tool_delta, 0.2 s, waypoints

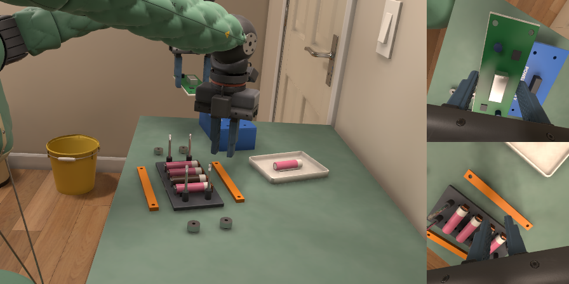R 42 340 809, 0 100 0, 95 0 -33, 21. L -32 283 1076, 0 100 0, 96 0 29, 57. Camera 416, 3 38 93, 100 -7 0

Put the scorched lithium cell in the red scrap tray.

R489491498500500518500 L500500500500500500497
